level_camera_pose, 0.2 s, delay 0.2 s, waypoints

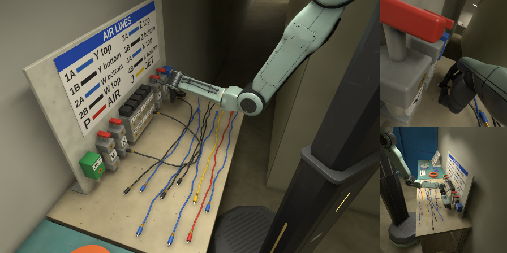R -85 728 1059, -23 96 19, 37 -9 92, 0, tips 20 44 128, 25 71 130, 8 55 75, -14 52 67. Base. Camera 762, 0 66 76, 100 0 0
R479682515477596519537491592000t500500500i500500500m500500500r500500500 B500500500

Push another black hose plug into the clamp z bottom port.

R474681516475595519539491592000t503517491i503485492m500499501
